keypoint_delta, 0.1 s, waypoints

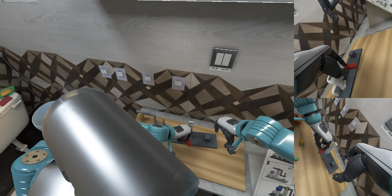R 236 626 342, 0 100 0, -26 0 97, 36, tips 15 12 124, 15 82 126, 7 43 74. L 116 749 410, 22 97 11, -82 25 -52, 0, tips 15 -36 124, 16 -58 125, 7 -44 67. Base. Camera 848, -7 73 68, 100 9 0

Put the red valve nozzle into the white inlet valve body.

R500499500501500496498500504t499499500i500500500m500500499 L501481487479477594477479578t501489497i501511496m500500497 B500500500
